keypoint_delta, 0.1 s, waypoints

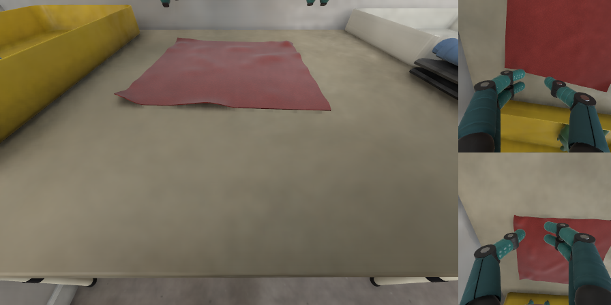R 151 26 403, -1 100 8, 0 8 -100, 30, tips 0 -24 146, 12 23 147, -12 23 147. L -110 27 401, 0 100 9, 8 9 -99, 31, tips 0 25 145, 12 -23 147, -12 -23 147. Base. Head 0 49. Camera 125, 0 75 66, 100 0 0

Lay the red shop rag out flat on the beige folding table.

R495505519500499506500500497t500499500i500501500m500500500 L500510520499499504501500495t500501501i500499499m500501500 B500500500 E500497
